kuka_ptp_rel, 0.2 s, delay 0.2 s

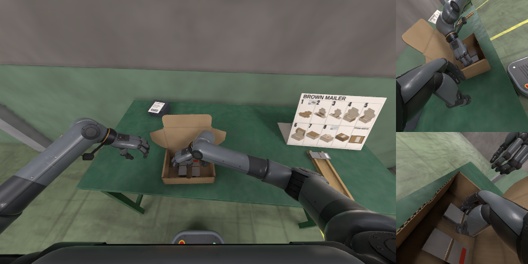R joints 37 29 -62 102 62 -57 -26, 445 73 29, -1 0 -100, -2 100 0, 34, tips 16 27 123, 26 78 124, 6 78 124, -14 43 56. L joints -2 63 -4 124 90 -73 -45, 439 270 144, 0 0 -100, -28 96 0, 40, tips 16 -18 124, 26 -75 125, 6 -75 124, -15 -75 121. Torso joints 760. Base. Head 0 49. Camera 129 0 662, 66 0 -75, 0 -100 0

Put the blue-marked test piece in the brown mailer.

R: PTP_REL {A1 -0.21, A2 -0.20, A3 -0.24, A4 -0.60, A5 -0.10, A6 0.45, A7 -0.41}
R: GRIP(19.7)
L: GRIP(40.7)
